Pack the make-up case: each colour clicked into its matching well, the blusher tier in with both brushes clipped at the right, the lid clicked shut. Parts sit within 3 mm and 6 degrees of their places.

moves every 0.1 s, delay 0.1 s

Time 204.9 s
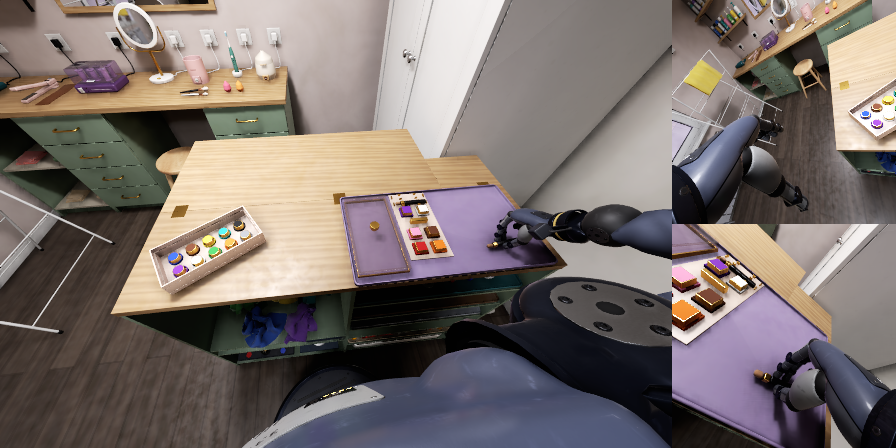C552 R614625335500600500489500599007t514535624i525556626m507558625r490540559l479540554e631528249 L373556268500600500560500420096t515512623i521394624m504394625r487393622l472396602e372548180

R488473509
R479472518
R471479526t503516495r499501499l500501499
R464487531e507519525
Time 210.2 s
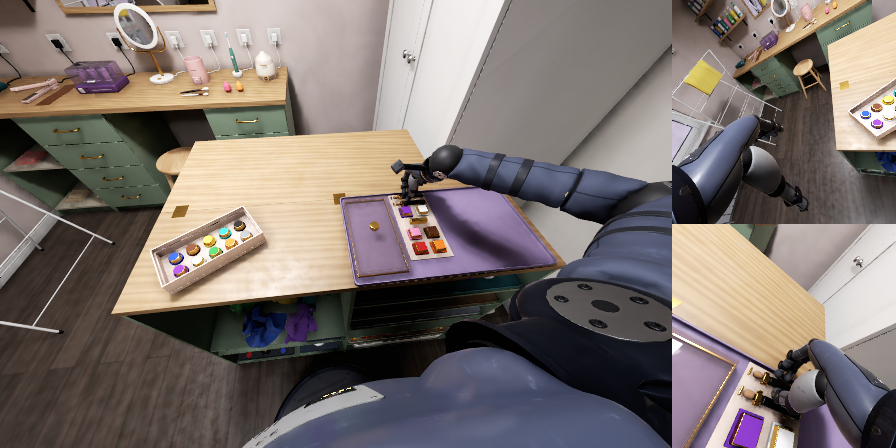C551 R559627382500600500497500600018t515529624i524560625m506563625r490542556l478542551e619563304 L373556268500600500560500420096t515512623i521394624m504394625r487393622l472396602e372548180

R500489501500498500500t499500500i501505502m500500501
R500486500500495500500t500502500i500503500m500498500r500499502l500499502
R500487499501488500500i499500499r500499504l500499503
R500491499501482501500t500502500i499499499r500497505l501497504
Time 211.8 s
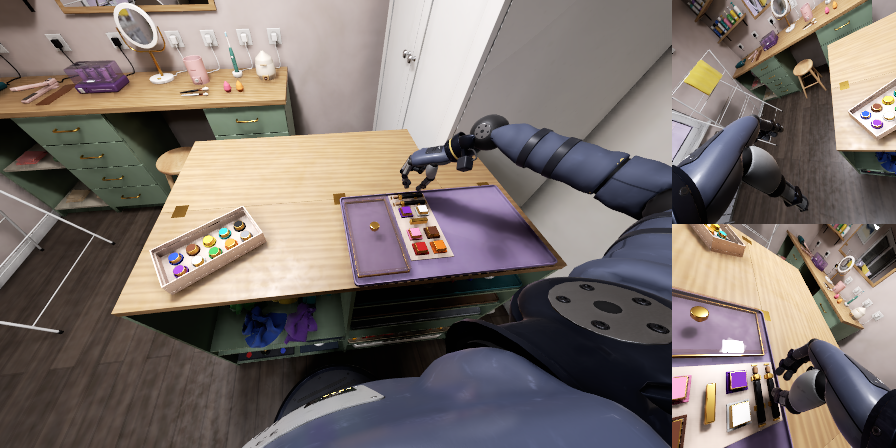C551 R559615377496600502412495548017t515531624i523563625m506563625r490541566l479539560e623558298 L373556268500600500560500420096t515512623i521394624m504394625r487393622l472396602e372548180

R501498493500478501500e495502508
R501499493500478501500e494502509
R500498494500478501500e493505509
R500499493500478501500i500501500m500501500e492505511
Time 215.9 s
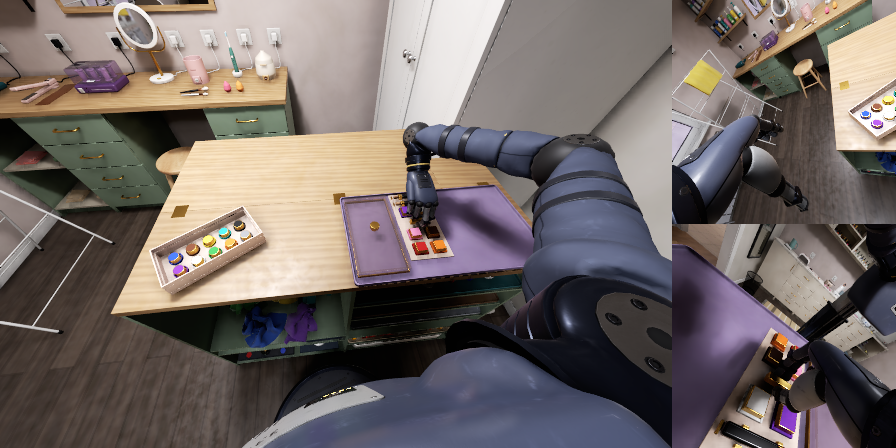C552 R562627355501599487511487401013t515534624i523561625m506562625r490540566l479538559e596559325 L373556268500600500560500420096t515512623i521394624m504394625r487393622l472396602e372548180

Rt501507498i500496499m500496499r500501498l500501499
R500501500t500497501i500500501m500500501r500500501l500500501
Rt500502499i500498499m500499499
Rt500508497i499495498m500496498r500500498l500500498
Rt501514495i499493497m500494497l501500497
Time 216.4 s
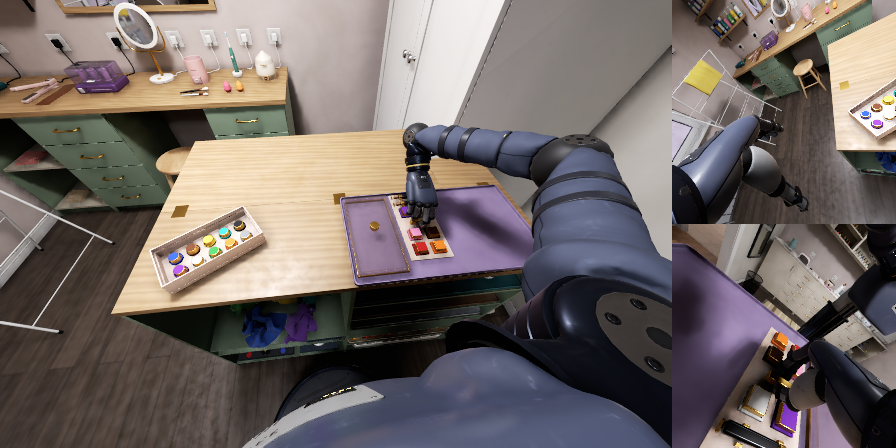C551 R562627355501599487511487401010t515536624i524560625m506560625r490540566l478539559e596559326 L373556268500600500560500420096t515512623i521394624m504394625r487393622l472396602e372548180

R500501500t501513496r500500497
Rr500500497l501501498
Rl501501498
Rr500500497l500500498
Rr500500497l500500498
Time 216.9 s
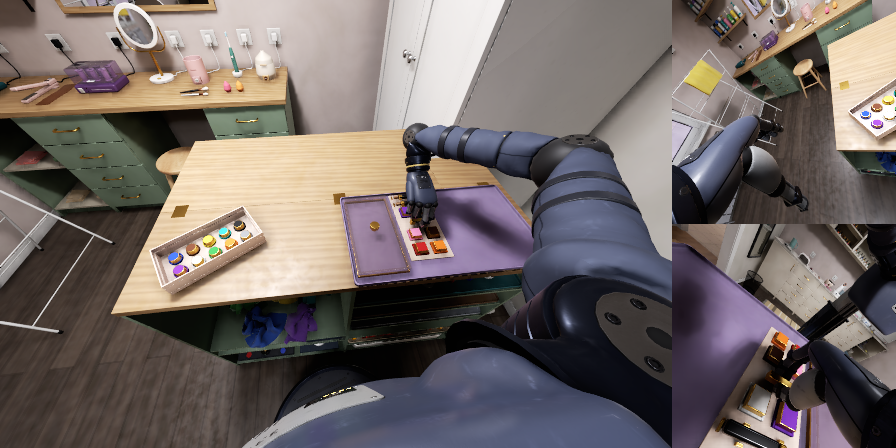C551 R562628355501599487511487401007t515537623i524560625m506560624r490540560l479540555e596559326 L373556268500600500560500420096t515512623i521394624m504394625r487393622l472396602e372548180

hold
R500499499r500501498l500501498
R500496499
R500489500
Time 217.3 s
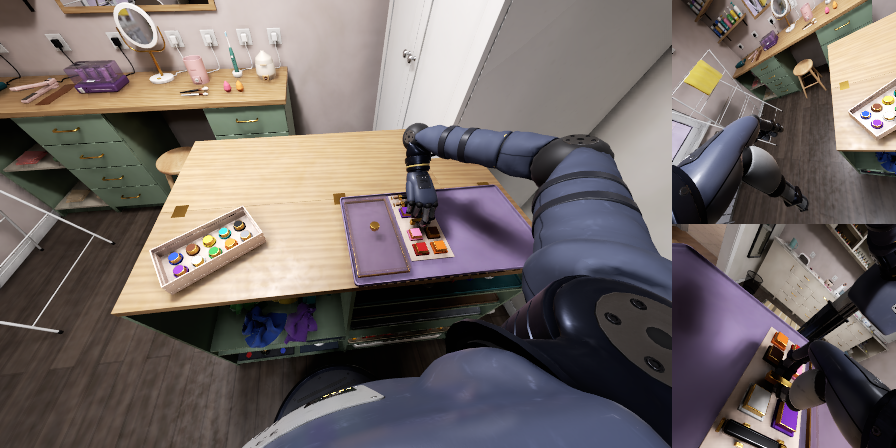C552 R562627355501599487511487401008t515537623i524560625m506560624r490541558l479541553e596559325 L373556268500600500560500420096t515512623i521394624m504394625r487393622l472396602e372548180

R500480500r499501499l500501499
R498469500500501500500e505486497
R495458500500503500500e504480499
R484459499500506500500t502512496r500501499e497480502
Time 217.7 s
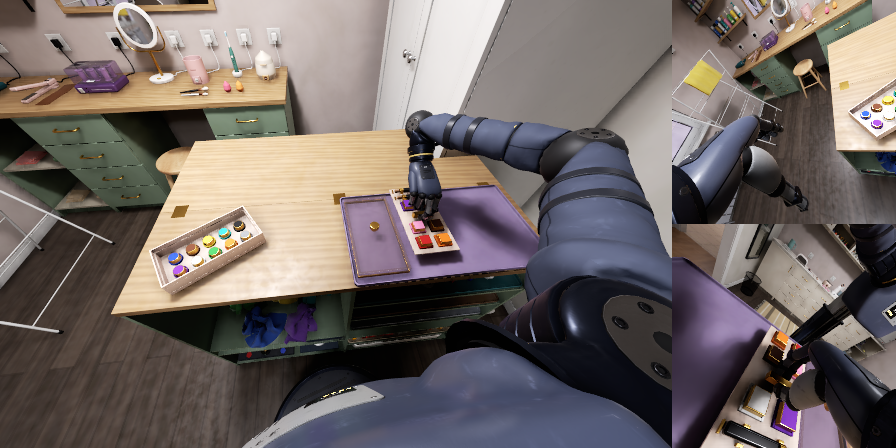C552 R561615355501599487509487401008t515537623i524560625m506560624r490542557l478542551e598553324 L373556268500600500560500420096t515512623i521394624m504394625r487393622l472396602e372548180

R465472499500509500500e488488508
R451485499500511500500e480493512
R446493499500512500500
R446497499500512500500
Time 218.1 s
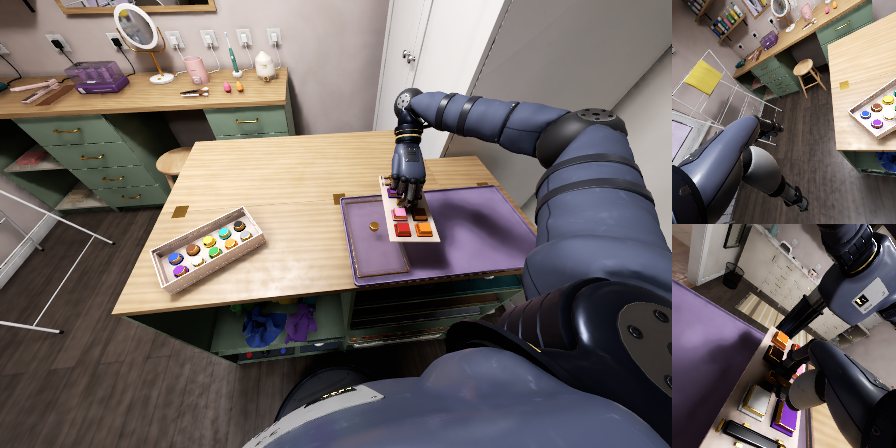C552 R542606355499599487493487401008t516537623i524560625m506560624r490543556l478542551e591549329 L373557268500600500560500420096t515512623i521394624m504394625r487393622l472396602e373548180

R446499499500513500500
R446499498500513500500e473502512
R445499498500512501500e472500511
R445500499500512501500e471501510
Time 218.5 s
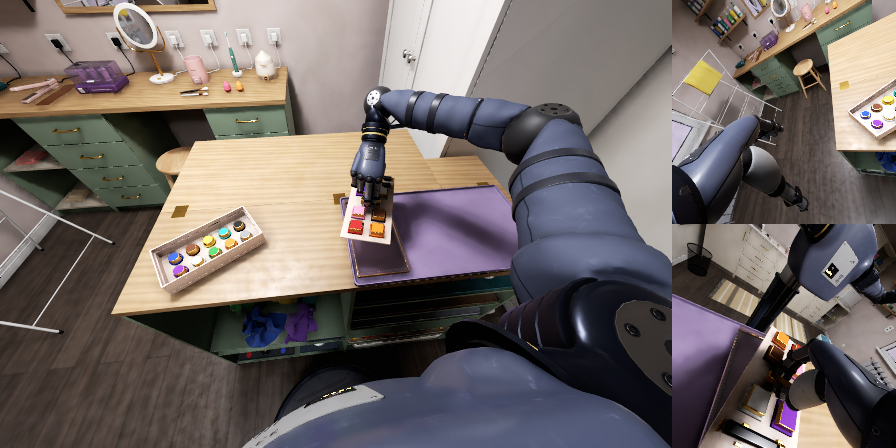C552 R522606354498599487477487403008t516537623i524560625m506560624r490543556l478542551e582550333 L373556268500600500560500420096t515512623i521394624m504394625r487393622l472396602e372548180

R445500499500513501500e472501508
R446500499500513501500e470501508
R446499499500512501500e470503506
R445500499501512501500e468502505
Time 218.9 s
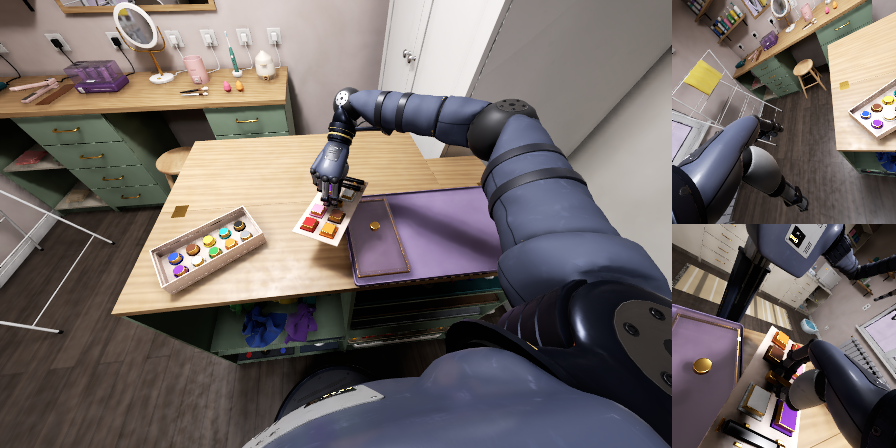C552 R495606354495599487458486410008t516537623i524560625m506560624r490543556l478542551e566551337 L373557268500600500560500420096t515512623i521394624m504394625r487393622l472396602e372548180

R445500499501513501500e468502504
R445499499501513500500e467502502
R446500499500512500500e464502500
R446500499500512501500e463501499
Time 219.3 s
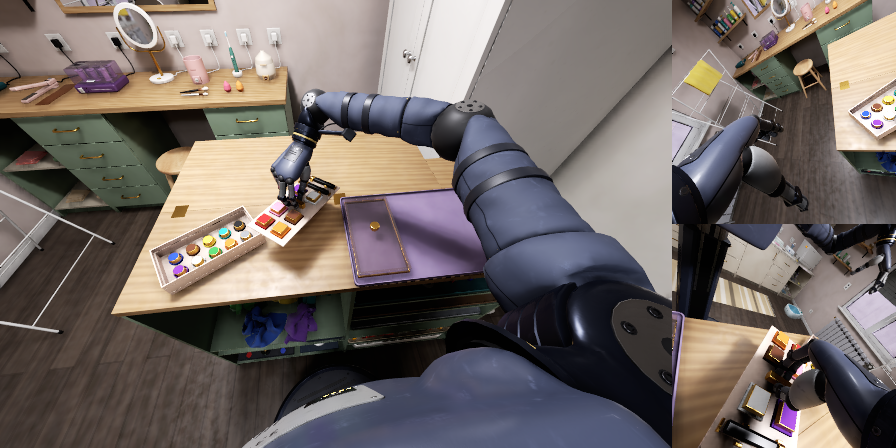C552 R471606353493599489442487420008t516537623i524560625m506560624r490543556l478542551e550552339 L373556268500600500560500420096t515512623i521394624m504394625r487393622l472396602e372548180

R445500499501513501500e463501497
R445500499501513501500
R446502499501513501500
R450505499501511501500
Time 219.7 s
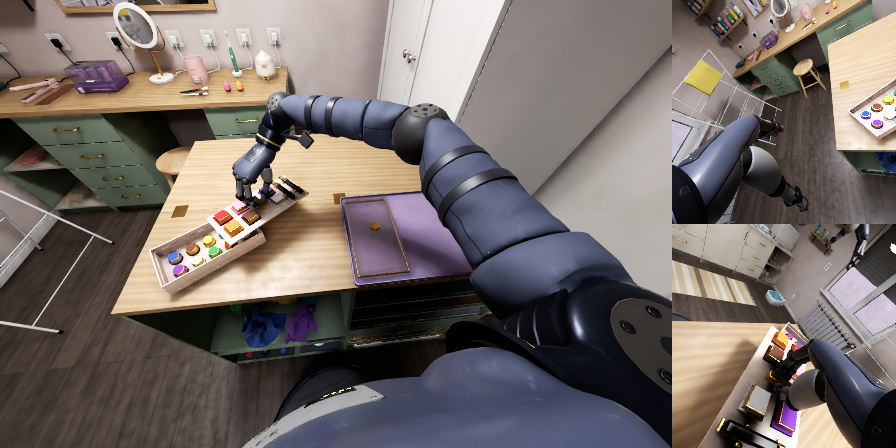C552 R447606353491599490428487432008t516537623i524560625m506560624r490543556l478542551e533553336 L373556268500600500560500420096t515512623i521394624m504394625r487393622l472396602e372548180

R458508499501510500500
R471509500501507500500
R485509500501503501500
R495507501
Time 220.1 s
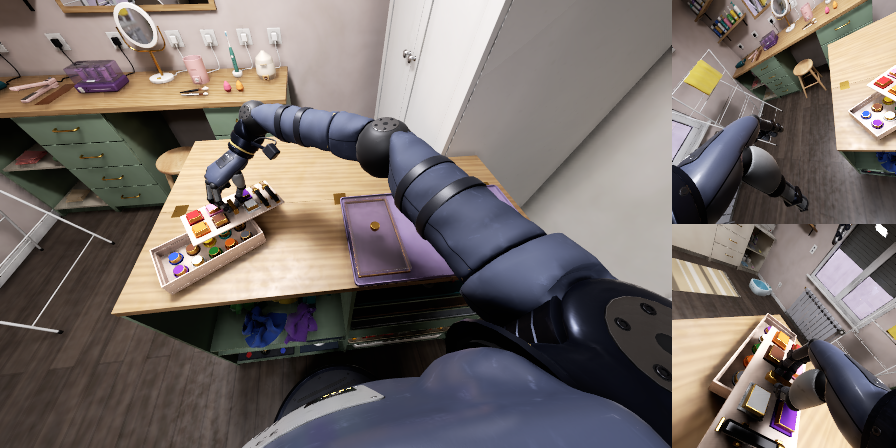C551 R434610352490599491422487439008t516537623i524560625m506560624r490543556l478542551e522556333 L373556268500600500560500420096t515512623i521394624m504394625r487393622l472396602e373548180

R499503501
hold
hold
R497499495
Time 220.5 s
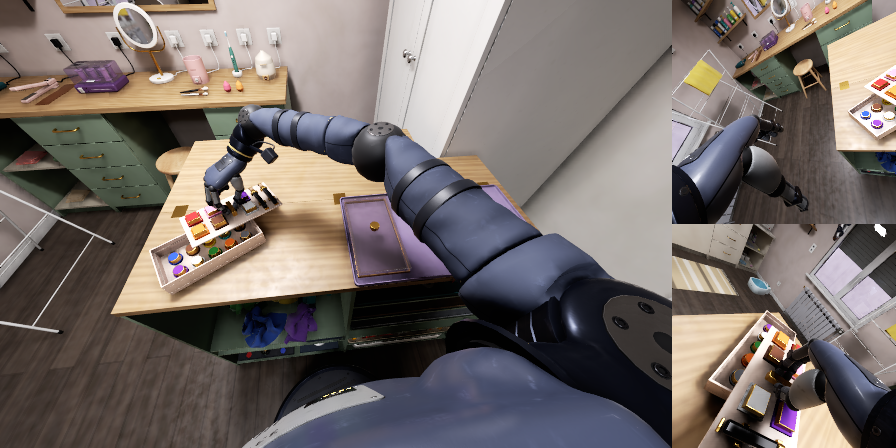C552 R433611353489599492422487439008t516537623i524560625m506560624r490543556l478542551e520557332 L373556268500600500560500420096t515512623i521394624m504394625r487393622l472396602e373548180

R493499489501500500500
R488499481502500501500
R485499476503500501500
R483499473504500501500
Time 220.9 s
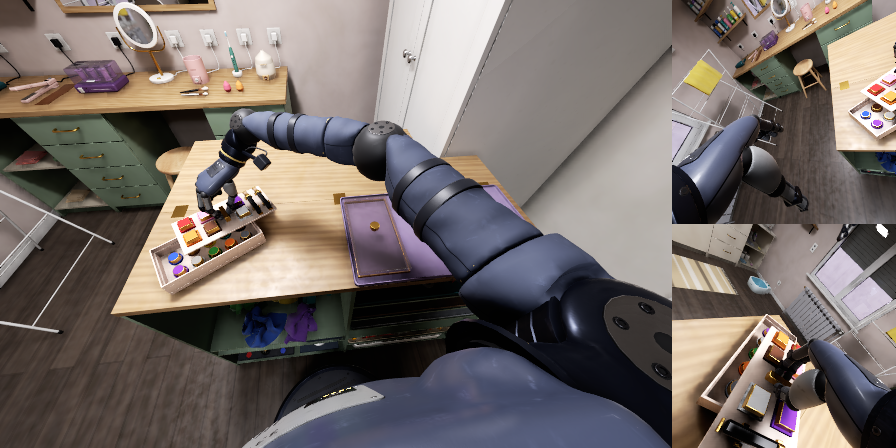C552 R429611347489599494422488439008t516537623i524560625m506560624r490543556l478542551e521557332 L373556268500600500560500420096t515512623i521394624m504394625r487393622l472396602e372548180

R482499472504500501500
R483501474503500501500
R485504477503500501500
R491507486504500501500e497496498
